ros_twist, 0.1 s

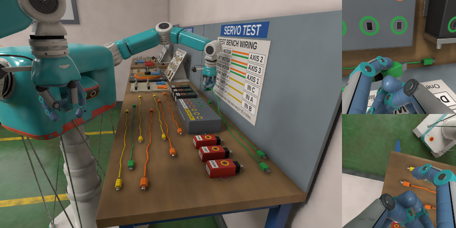R 377 -302 1088, 0 0 -100, 0 100 0, 0, tips 0 26 79, 32 0 123, 0 32 123, 15 0 93. L 505 499 969, -11 20 -97, -96 22 16, 0, tips 0 -25 80, 21 0 126, 0 -17 127, 15 0 95. Base. Camera 721 -563 1256, -35 85 -39, 93 38 0

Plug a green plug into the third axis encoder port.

right_twist: {linear: {x: 0.000, y: 0.000, z: 0.000}, angular: {x: 0.00, y: 0.00, z: 0.00}}
right_gripper: {position: 0.000}
right_thumb: {thumb_x: 0.000, thumb_y: 0.000, thumb_z: 0.000}
right_index: {index_x: 0.000, index_y: 0.000, index_z: 0.000}
right_middle: {middle_x: 0.000, middle_y: 0.000, middle_z: 0.000}
right_ring: {ring_x: 0.000, ring_y: 0.000, ring_z: 0.000}
left_twist: {linear: {x: -0.001, y: -0.043, z: -0.001}, angular: {x: -0.44, y: -0.30, z: -0.04}}
left_gripper: {position: 0.000}
left_thumb: {thumb_x: 0.000, thumb_y: 0.000, thumb_z: 0.000}
left_index: {index_x: 0.000, index_y: 0.000, index_z: 0.000}
left_middle: {middle_x: 0.000, middle_y: 0.000, middle_z: 0.000}
left_ring: {ring_x: 0.000, ring_y: 0.000, ring_z: 0.000}
cmd_vel: {linear: {x: 0.000, y: 0.000}, angular: {z: 0.00}}
